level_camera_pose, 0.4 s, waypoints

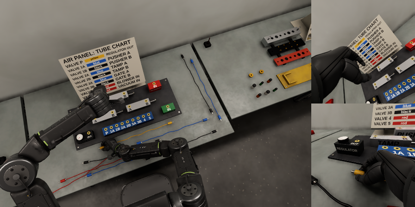R -324 1210 170, -67 71 -22, -34 -3 94, 3, tips 15 27 104, 14 49 106, 5 37 59, -8 34 53, -17 33 48. L -221 813 325, 0 100 0, 34 0 -94, 15, tips 13 -20 105, 13 -58 105, 5 -37 62, -8 -33 55, -18 -32 50. Base. Camera 1220, -1 94 35, 100 1 0
R419803292433571478466497594003t500500500i500500500m500500500r500500500l500500500 L445703331500600500534500406015t500500500i500500500m500500500r500500500l500500500 B500500500

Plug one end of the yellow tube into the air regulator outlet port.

R419803292433571478466497594000t499514495i502485494m500500496r500500497l500500497 L445703331500600500534500406014t500500499l501500500
